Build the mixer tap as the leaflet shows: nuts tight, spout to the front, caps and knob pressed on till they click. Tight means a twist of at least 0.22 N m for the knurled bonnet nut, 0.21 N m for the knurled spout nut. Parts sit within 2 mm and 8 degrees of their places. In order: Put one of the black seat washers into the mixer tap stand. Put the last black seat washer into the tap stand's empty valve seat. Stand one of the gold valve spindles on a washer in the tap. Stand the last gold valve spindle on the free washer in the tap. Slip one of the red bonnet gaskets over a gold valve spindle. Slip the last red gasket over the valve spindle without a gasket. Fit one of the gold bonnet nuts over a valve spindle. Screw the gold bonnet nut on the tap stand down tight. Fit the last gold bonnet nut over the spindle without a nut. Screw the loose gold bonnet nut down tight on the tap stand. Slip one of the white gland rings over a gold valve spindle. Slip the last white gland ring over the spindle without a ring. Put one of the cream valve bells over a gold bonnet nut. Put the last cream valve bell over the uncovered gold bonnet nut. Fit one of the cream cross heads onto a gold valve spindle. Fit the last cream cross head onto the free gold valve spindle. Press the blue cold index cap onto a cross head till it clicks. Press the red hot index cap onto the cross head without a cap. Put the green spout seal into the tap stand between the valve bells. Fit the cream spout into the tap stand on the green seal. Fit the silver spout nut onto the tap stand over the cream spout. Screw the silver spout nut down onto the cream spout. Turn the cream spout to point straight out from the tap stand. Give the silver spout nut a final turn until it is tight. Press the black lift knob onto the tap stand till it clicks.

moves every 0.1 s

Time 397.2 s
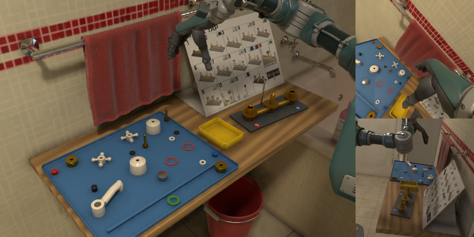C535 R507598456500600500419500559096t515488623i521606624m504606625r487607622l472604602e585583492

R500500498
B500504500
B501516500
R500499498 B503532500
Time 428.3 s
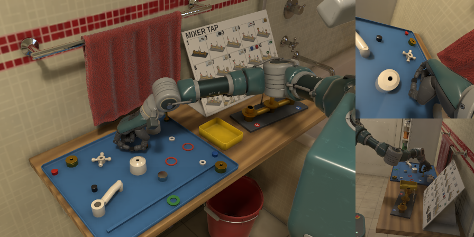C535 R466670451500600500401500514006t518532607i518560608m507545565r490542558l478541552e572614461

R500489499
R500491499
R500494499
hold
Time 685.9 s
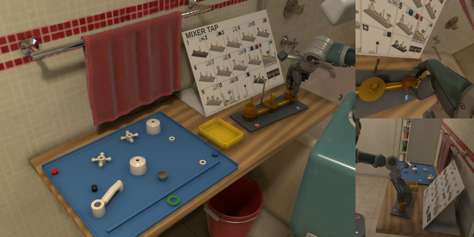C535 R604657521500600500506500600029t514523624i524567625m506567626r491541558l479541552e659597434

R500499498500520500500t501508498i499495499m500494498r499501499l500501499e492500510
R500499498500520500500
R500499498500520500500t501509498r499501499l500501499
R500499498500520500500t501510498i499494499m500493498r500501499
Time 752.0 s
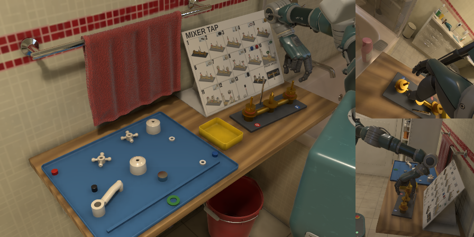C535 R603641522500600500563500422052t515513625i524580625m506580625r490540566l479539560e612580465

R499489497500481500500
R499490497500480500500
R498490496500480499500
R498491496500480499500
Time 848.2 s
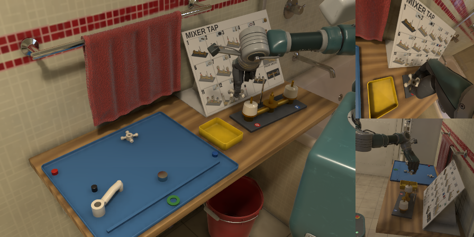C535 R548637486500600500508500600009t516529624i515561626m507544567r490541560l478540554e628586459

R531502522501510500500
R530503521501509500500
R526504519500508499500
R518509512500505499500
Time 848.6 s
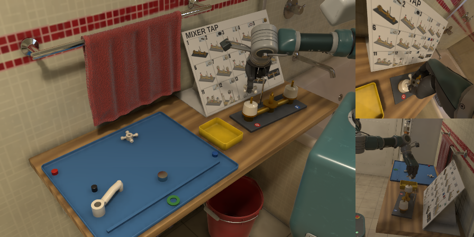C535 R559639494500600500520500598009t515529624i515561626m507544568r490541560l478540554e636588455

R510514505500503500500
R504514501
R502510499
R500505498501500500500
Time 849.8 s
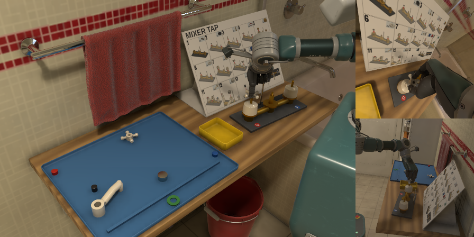C535 R561644495500600500522500598009t515529624i515561626m507544568r490541560l478540554e637589454

R501499498503498500500
R502500497505496501500
R502500496505496501500e509507494
R501500497504497501500
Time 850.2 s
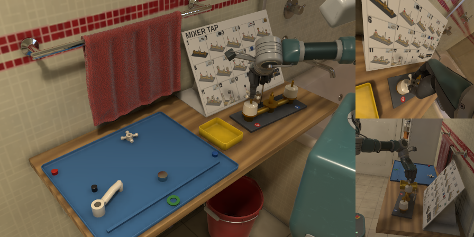C535 R561645495499600506517495598009t515529624i515561626m507544568r490541560l478540554e640590453

R500501498
R500502499
R501504498
R501503498
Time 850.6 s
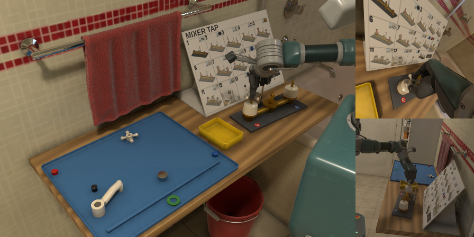C535 R561646495498600507516493598009t515528624i515561626m507544568r490541560l478540554e640591453

R501502498
R500502498
hold
R500500499
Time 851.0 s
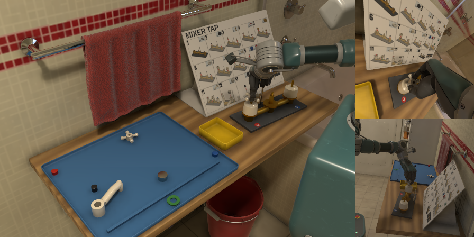C535 R561647495498600507517493598009t515528624i515561626m507544568r490541560l478540554e640591453

hold
hold
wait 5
R500501498
R500503498
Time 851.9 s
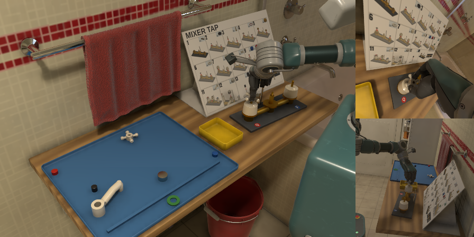C535 R561647495498600507517494598009t515528624i515561626m507544568r490541560l478540554e640591453

R500505498
R500505498
R500504499
R500504499
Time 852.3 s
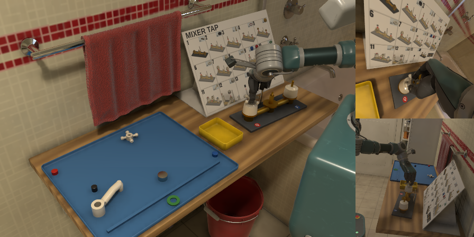C535 R561649495498600507517493598009t515528624i515561626m507544568r490541560l478540554e640591453

R501504499
R501504498
hold
Ri501494498
R501501499t499505499i501493497
Rt499506499i501492497m500500499r500500499l501501499
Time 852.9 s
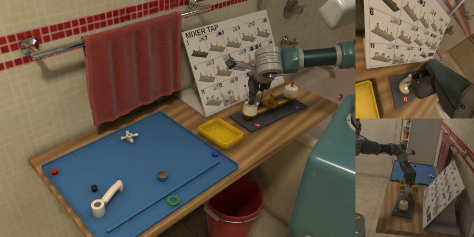C535 R561651495498600507516493598009t516529624i516560625m507544568r490541560l478540554e640591453

Rt500508498i502491497m500500498r500501498
Rt500509498i502491497m500500497l500501498
Rt500510498i502490497m500500497r500501498
Ri501490497r500501498l500501498
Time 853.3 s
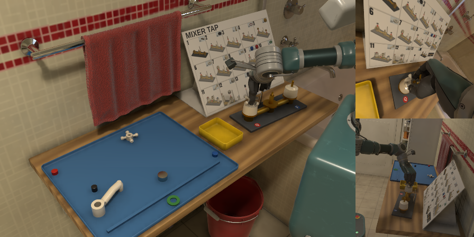C535 R562651495498600507516493598008t515529624i516560625m507544565r490542558l478541552e640591453

Rt500509498m500501498
Rt500507499i501492498
Rt500503499i501497499m500500501l500500501
Rt500499500i501500500m500499501r500500501l500499501
Rt500499500i500501500
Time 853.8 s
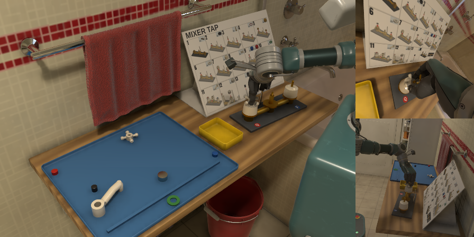C535 R562651495498600507516493598010t515528624i517561625m507544564r490543557l478542552e640591453

Rt500498500i500502500
Rt500498500i500502500
Rt500495500i500506500m500500501r500499501l500500501
Rt500494500i499508500m500499505r500498503l501499504
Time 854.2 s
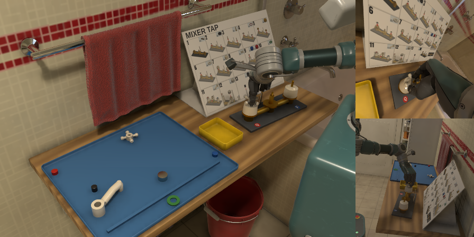C535 R562651495498600507517494598016t515524624i516565625m507544565r490542558l478541553e640591453

Rt500497500i499507500m500500506r500499503l500499503
Rm500500506r500497504l500500503
Rm499500505r500498504l500500503
Rl500500502
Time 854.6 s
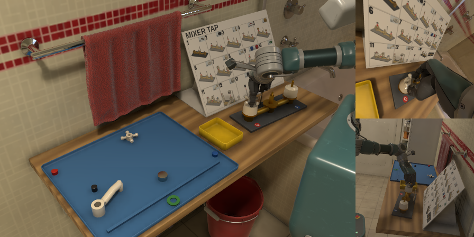C535 R562651495498600507517494598020t515522624i516571625m506543572r490539563l478540557e640591453

Rr500500502l500500502
Rm500500502r500501502l501499502
Rr500501502
hold
R500495498
R500490498
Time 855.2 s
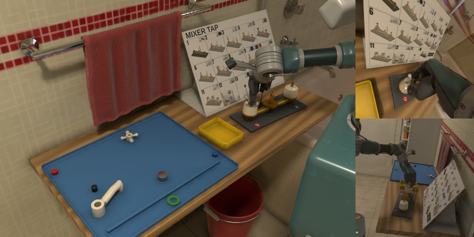C535 R562650495498600507516493598020t515522624i516571625m506543574r490540566l479539559e640591453

R500486499
R500486499
R500487499
R500488499
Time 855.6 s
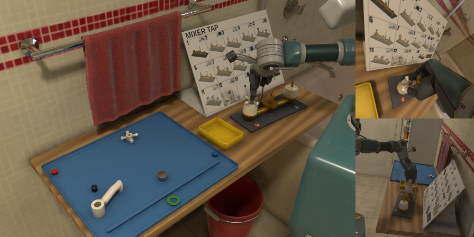C535 R562645495498600507517494598020t515522624i516571625m506543574r490540566l479539559e640591452

R500492499
hold
hold
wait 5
R497498496
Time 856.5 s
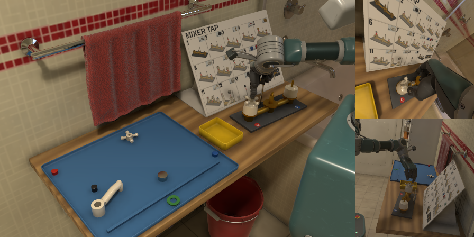C535 R561643495498600507517494598020t515522624i516571625m506543574r490540566l479539559e640591452

R493497494
R487496490
R482495486i500501500
R474494481
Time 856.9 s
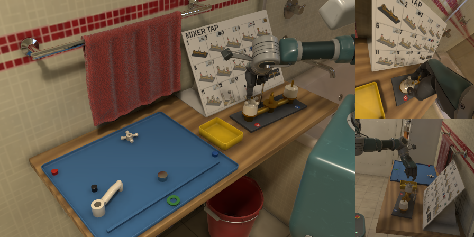C535 R557642492498600507517493598020t515522624i516571625m506543574r490540566l479539559e636590455

R468493477
R463494477500500501500
R462495478500501502500
R461499482500502502500e459491515
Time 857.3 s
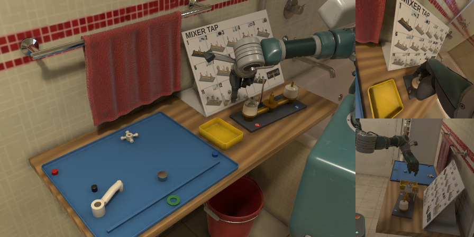C535 R543640483497600507517493598021t515522624i516572625m506543575r490540566l479539559e622587462

R460502485500503503500e459491513
R459505488500504504500e457494510
R459507489500504505500e460498508
R460507489500504505500
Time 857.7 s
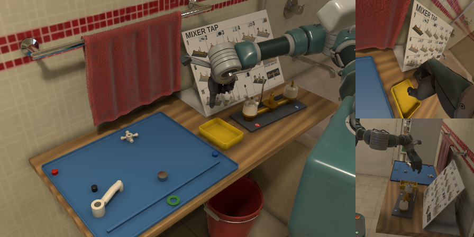C535 R526642478493599507522495597021t515522624i516572625m506543575r490540566l479539559e604585466

R460507489500504506500
R460507488500504506500
R460506488500503506500
R461506487500503505500
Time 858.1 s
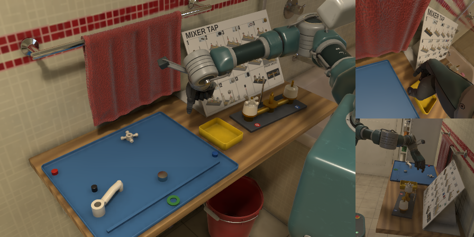C535 R509645474485599508528497596021t515522624i516572625m506543575r490540566l479539559e588586467

R461506487500504505500
R460506487500504505500
R460507488501504505500
R460509489501503505500
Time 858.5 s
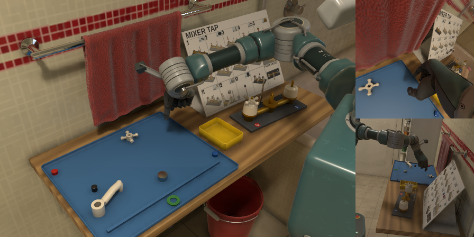C535 R492648469479597509533499594021t515522624i516572625m506543575r490540566l479539559e572588465

R459511491501503504500
R460515495500503504500
R460518498501502503500
R463519500501502503500
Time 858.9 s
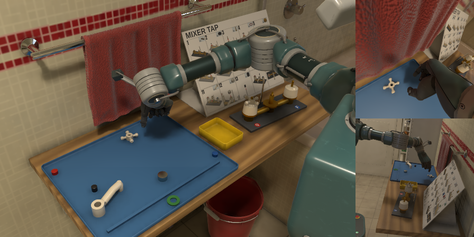C535 R476654468475596510537500593021t515522624i516572625m506543575r490540566l479539559e557592460

R466518500
R474519500501501502500
R482518500
R490515500
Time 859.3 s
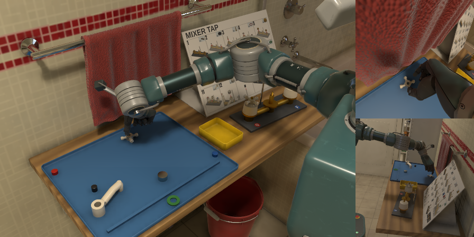C535 R464662468473596511539500592021t515522624i516572625m506543575r490540566l479539559e546597454

R495510501
hold
hold
R501499499
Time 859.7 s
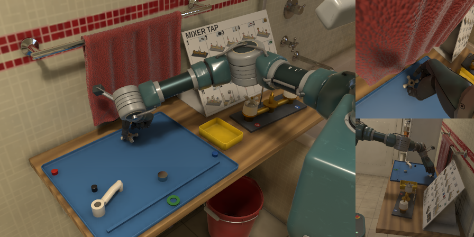C535 R463665469473596511538500592021t515522624i516572625m506543575r490540566l479539559e545599453

hold
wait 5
R500502498
R500505498
R500507498
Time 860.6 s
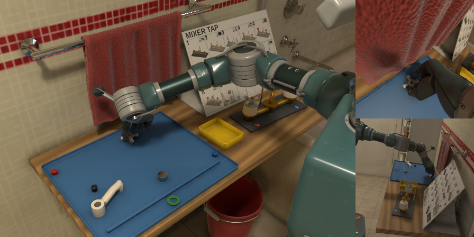C535 R463666469473596511539500592021t515522624i516572625m506543575r490540566l479539559e545599453

R500507499
R500506499
R500506499
hold
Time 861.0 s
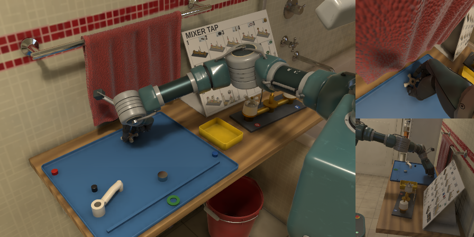C535 R463669469473596511539500592021t515522624i516572625m506543575r490540566l479539559e545601453

R500502499
hold
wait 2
Rt500502500i500497500
Rt500505500i500495500
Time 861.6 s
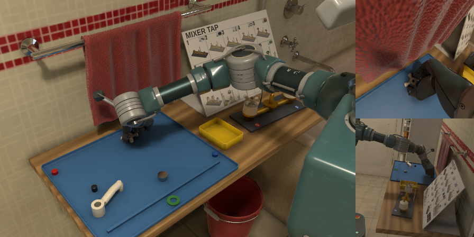C535 R462670469473596511538500592020t515522624i516572625m506543575r490540566l479539559e545601452

hold
Rt499504500i499495500
Rt500504500i500495500
Ri500495500
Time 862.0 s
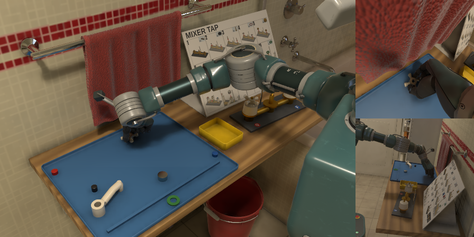C535 R462670469473596511538500592012t515528624i515566626m506543575r490540566l479539559e545601452

Rt500504500i500494500
Rt500501500i500496500
Rt500503499i500495498m500500499
Rt500508498i501492497m500500497r500500497l500500498
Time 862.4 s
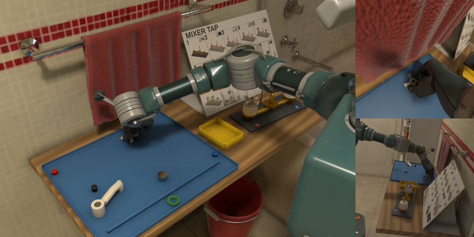C535 R463669469473596511539500592009t515528625i515562626m506543574r490540566l479539559e545601452

Rt501511497i501491497
Rm500500497r500500497l501500497
Rt501511497m500500497r500500497
Ri502491497m500500497l501500498
